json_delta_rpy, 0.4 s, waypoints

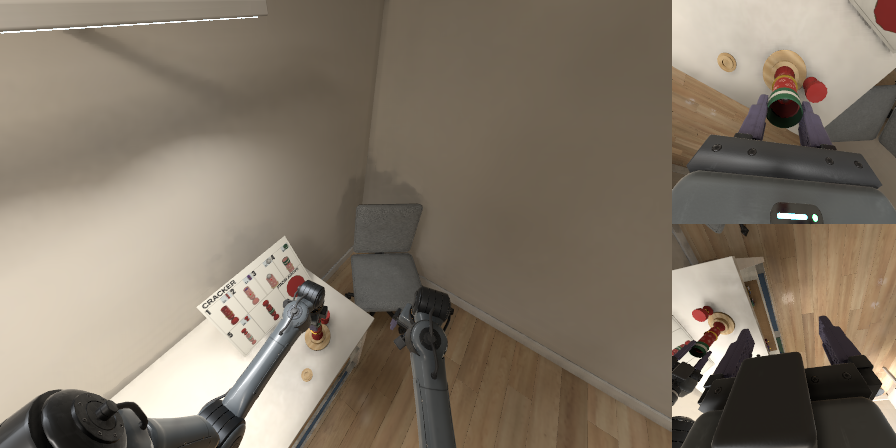R 541 21 319, 0 0 -100, 0 -100 0, 94. L 436 314 177, 0 0 -100, 91 42 0, 44. Base. Camera 224 50 1027, 55 43 -71, 62 -78 0

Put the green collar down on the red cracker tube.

{"left": {"position": {"x": 1.3, "y": -0.3, "z": -18.5}, "rotation": {"roll": 0.0, "pitch": -0.1, "yaw": 0.0}, "grip": 0.43}}
